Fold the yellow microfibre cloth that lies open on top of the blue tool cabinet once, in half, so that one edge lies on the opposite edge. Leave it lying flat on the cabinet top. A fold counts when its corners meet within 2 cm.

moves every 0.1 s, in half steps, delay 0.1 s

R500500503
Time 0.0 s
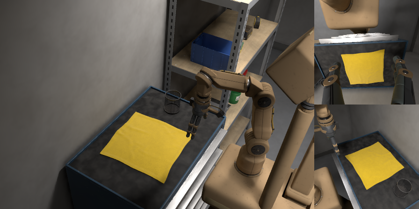C541 R544728481500600500447500415106t500437622i510562623m490562623e595686478

R500508508500512500500t500506500i500494500m500494500
R499518520500528500500t500512500i500489500m500489500
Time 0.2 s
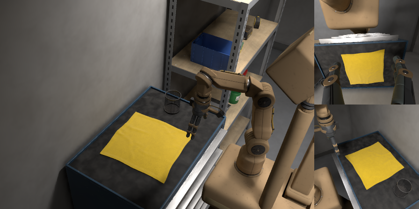C541 R544728481500600500446500416106t500437622i510562623m490562623e595686478

R498530528499548501500i500489500m500489500
R498542537499566501500t500510499i500490499m500490499
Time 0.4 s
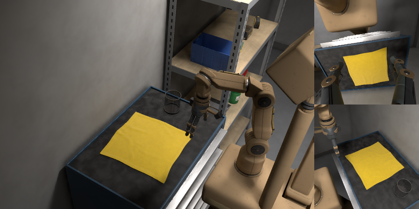C541 R544730484500600500435500424095t500445623i510554624m490554624e596686478

R498548542500574500500t500507499i500490499m500490499
R498548545500576500500t500506500i500489500m500489500
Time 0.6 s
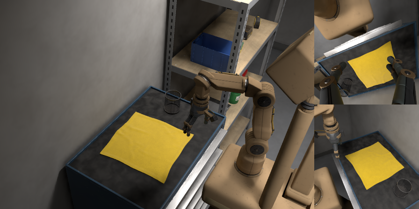C541 R544736488500600499417499444084t500450622i510549623m490549623e596686478

R498548545501576501500t500505500i500488500m500488500
R498548542501576501500t500506500i500487500m500487500
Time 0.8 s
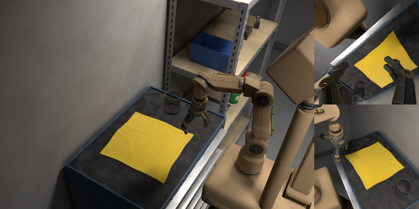C541 R544741492499600499404499470074t500453622i510542623m490542623e596686479

R498548542501576501500t500507500i500489500m500489500
R498548542501576501500t500508500i500495500m500495500
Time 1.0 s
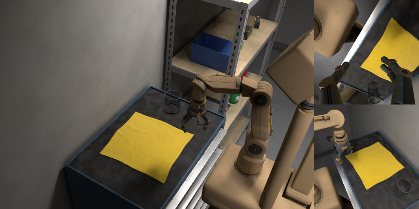C541 R543746496499600500400499499064t500457622i510535623m490535623e595686480

R498548542501576501500t500509500i500497500m500497500
R498548542501578501500t500509500i500498500m500498500
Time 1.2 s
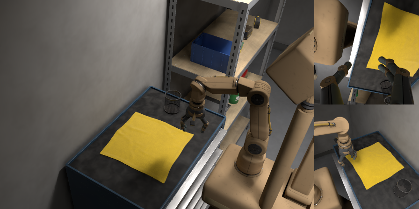C541 R543752501499600500404499528056t500461622i510532623m490532623e593686481

R499548544501578501500t500500499i500496500m500496500
R499548544501576501500t500510498i500489498m500489498
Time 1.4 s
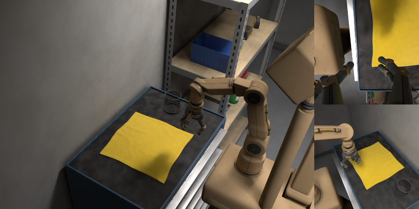C541 R543757505499600501416498555050t500466622i510531623m490531623e591687483

R498548542501576501500t500502500i500499500m500499500
R496548544503576500500t500510499i500495499m500495499
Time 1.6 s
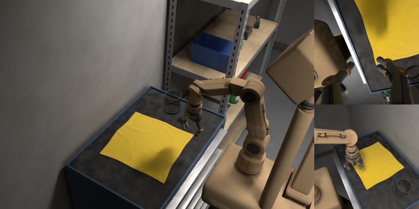C541 R543763510499600501435498576042t500469621i510525622m490525622e588688485

R496548544503576500500t500499501i500505501m500505501
R498548542503576500500
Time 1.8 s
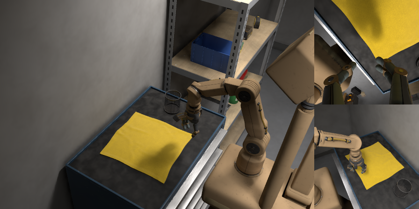C541 R543768514499600502460498592038t500472621i510525623m490525623e585689488

R498548542503576500500
R496548544503576500500
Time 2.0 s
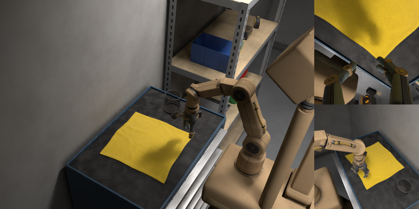C541 R542773519500600502488498599043t500470622i510528623m490528623e582691491

R498544540501570501500
R497536532501558501500
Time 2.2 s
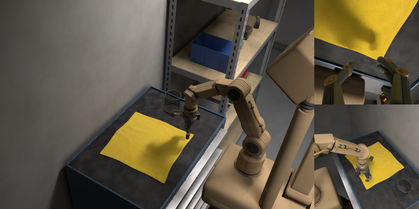C541 R542779523501600502516498599045t500470622i510529623m490529623e579694494

R499528525503544500500
R499520520503532500500
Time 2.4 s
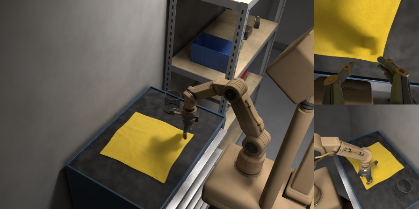C541 R542782526501600502536498593045t500470622i510529623m490529623e577696497

R499510511503518500500
R500504506
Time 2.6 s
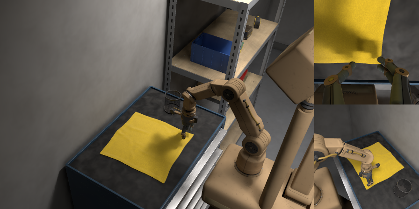C541 R542784528502600503546497589045t500470622i510529623m490529623e575697499

hold
hold
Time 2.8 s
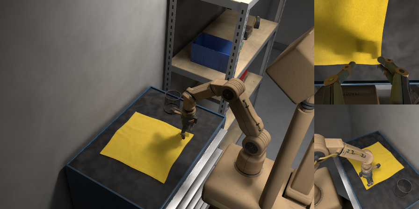C541 R542785528502600504546496589045t500470622i510529623m490529623e575698499

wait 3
R501500504
hold
hold
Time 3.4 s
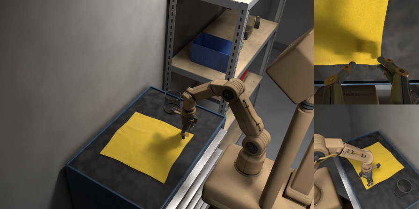C541 R542784528502600504546496589045t500470622i510529623m490529623e575698499

hold
R500502503
R500506503
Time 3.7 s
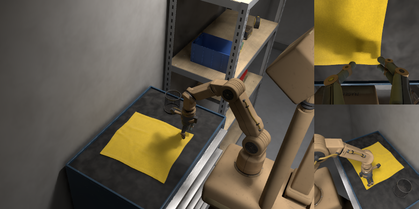C541 R542785528502600504546496589045t500470622i510529623m490529623e575698499

R499508501
R499510501499500501500
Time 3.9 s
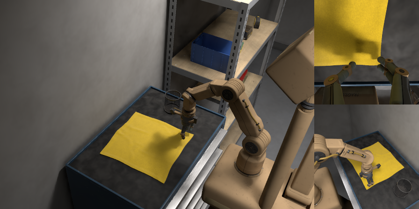C541 R542785528502600504546496589045t500470622i510529623m490529623e575698499

R498510504
R498510504
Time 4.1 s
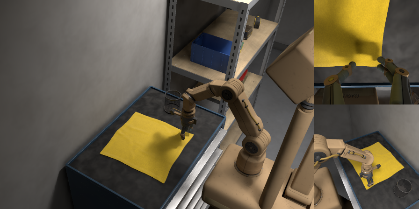C541 R541786528501600503546497589045t500470622i510529623m490529623e574698500

R499508501
R499508501
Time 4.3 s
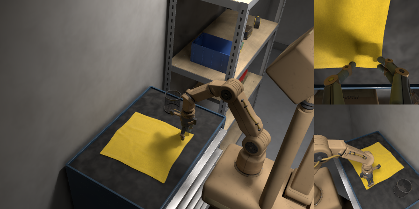C541 R541787529501600503546497589045t500470622i510529623m490529623e574699500

R500510503
R498510504
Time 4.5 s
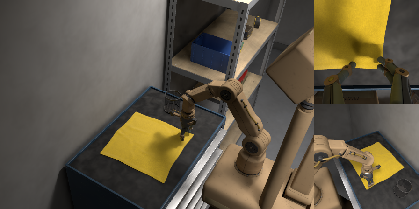C541 R541788529501600503546497589045t500470622i510529623m490529623e574699500

R498508504
R500506503
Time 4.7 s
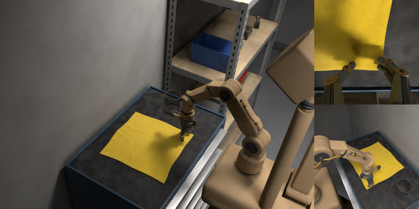C541 R541789529501600503546497589045t500470622i510529623m490529623e573700501

R501506501
R501506501
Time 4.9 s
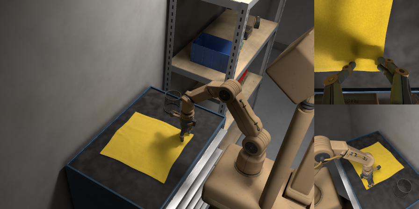C541 R541790529501600503546497589045t500470622i510529623m490529623e573700501

R501506501
R501506501
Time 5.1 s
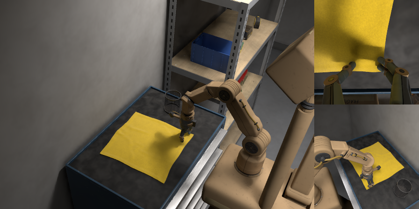C541 R541791529501600503546497589045t500470622i510529623m490529623e573701501

R500506503
R500506503
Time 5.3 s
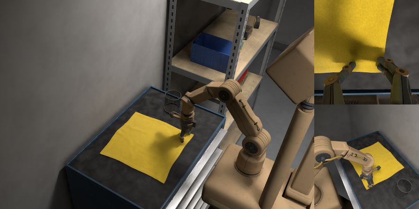C541 R541791529501600503546497589045t500470622i510529623m490529623e572701502

R501500501
hold
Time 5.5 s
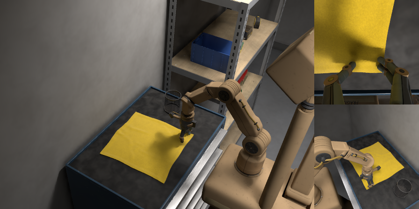C541 R541791529501600503546497589045t500470622i510529623m490529623e572701502

hold
hold
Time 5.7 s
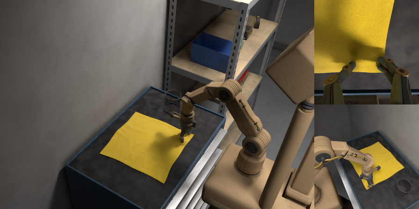C541 R541791529501600503546497589045t500469622i510529623m490529623e572701502

Rt500499500
hold
Rm500501500
R500504503
R500506503t500501500i500498500m500499500
R499506501t500503500m500498500
